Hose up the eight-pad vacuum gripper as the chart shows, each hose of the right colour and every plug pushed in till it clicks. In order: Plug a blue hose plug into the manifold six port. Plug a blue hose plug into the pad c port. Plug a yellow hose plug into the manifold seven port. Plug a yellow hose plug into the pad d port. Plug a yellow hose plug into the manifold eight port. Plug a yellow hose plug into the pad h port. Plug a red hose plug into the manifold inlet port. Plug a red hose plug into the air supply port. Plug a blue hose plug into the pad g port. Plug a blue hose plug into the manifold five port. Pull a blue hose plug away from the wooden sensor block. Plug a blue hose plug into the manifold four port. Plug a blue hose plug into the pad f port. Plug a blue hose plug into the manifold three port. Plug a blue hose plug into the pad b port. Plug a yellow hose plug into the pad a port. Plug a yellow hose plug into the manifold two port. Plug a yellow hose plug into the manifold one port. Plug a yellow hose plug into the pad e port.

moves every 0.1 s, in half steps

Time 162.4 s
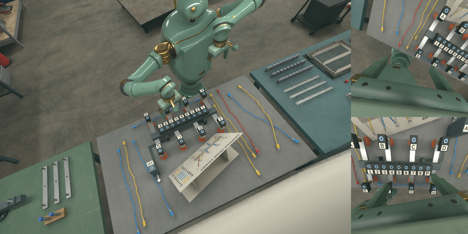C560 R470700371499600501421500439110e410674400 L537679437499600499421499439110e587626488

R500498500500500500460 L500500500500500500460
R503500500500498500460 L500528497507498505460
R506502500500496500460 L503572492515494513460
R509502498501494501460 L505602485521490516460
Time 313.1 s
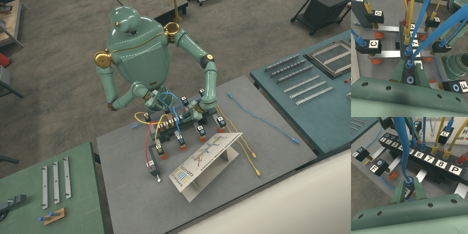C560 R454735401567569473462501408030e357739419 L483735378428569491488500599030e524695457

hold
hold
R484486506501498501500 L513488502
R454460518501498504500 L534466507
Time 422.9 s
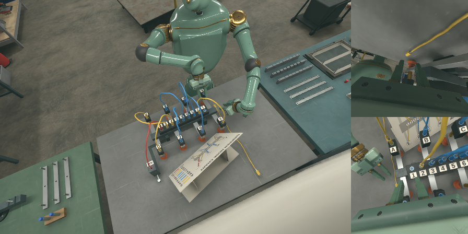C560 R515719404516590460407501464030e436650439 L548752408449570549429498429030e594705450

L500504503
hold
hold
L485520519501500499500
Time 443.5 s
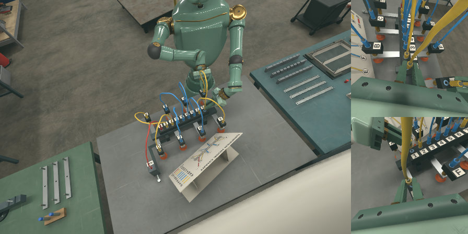C560 R519730426510570429401501487015e448661454 L518728393428569491487499599015e573712467

hold
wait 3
L499498501
hold
hold
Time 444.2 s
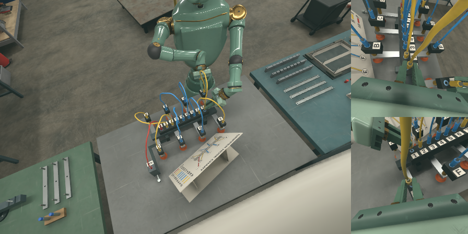C560 R519730426510570429401501487015e448661454 L517728394428569491487499599015e572712467

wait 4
R497502500 L499500499
R494506500 L499504499
R496508501 L499506499
R499508501 L499508499
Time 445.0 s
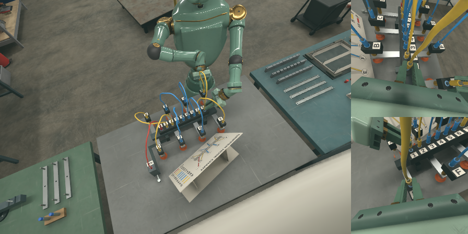C560 R518732426510570429401501487015e448662454 L517729393428569491487499599015e572712467

R500508503 L499510501
R499510501 L500510503
L499506501
hold
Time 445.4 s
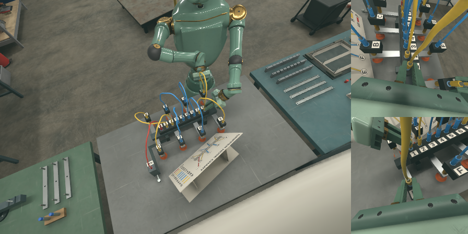C560 R518733427510570429401501487015e448664453 L517731393428569491487500599015e572713468

hold
R497510500 L501508501
R497518500 L501516501
R497524500 L501522501
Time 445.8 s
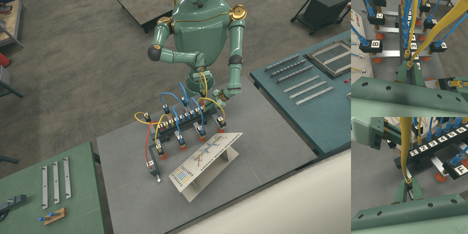C560 R518734427510569429401501487015e448665453 L517732393428568491487500599015e572713468

R494524500 L501522501
R494522500
R494516500
R494508500 L500504500
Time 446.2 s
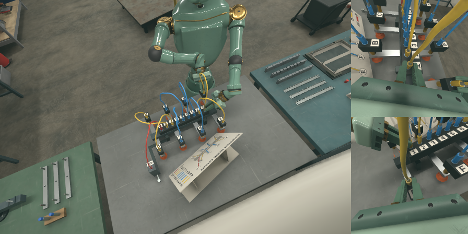C560 R518736427511568428401501487015e448666453 L517733393427568490487500599015e572714468

R494502500 L500496500
R494500500 L500494500
L499494501499500499500
hold
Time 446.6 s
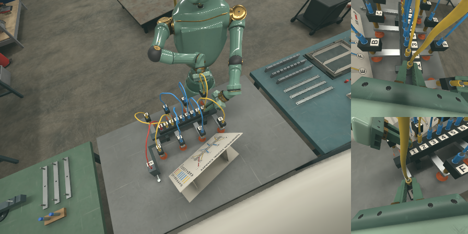C560 R518736426511570429401502486015e447666453 L517733393428569492487499599015e572713468

hold
hold
R496500501500500503515 L500494500499500501515
hold
hold
